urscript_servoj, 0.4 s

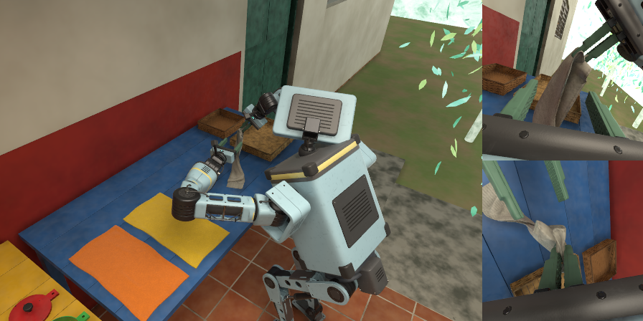R joints 148 20 -77 103 83 -93 -21, 529 -16 264, 55 14 -82, 80 20 57, 6. L joints 139 55 -111 120 -111 -18 -154, 526 57 214, 33 -94 8, -94 -33 5, 70. Torso joints 281. Base. Camera -439 1012 1090, 56 -59 -59, -70 -71 5
servoj([2.5774, 0.3524, -1.3476, 1.7959, 1.4474, -1.6204, -0.3647]) # right
rq_move(241) # right
servoj([2.4292, 0.9564, -1.9352, 2.0933, -1.9378, -0.3175, -2.6908]) # left
rq_move(92) # left
set_torso([0.281])
set_base([0.000, 0.000, 0.0000])

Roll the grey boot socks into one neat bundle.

servoj([2.5774, 0.3526, -1.3474, 1.7969, 1.4464, -1.6200, -0.3619]) # right
rq_move(245) # right
servoj([2.3907, 0.8558, -1.8897, 2.0262, -1.9251, -0.3206, -2.7113]) # left
set_base([0.000, 0.000, 0.0001])
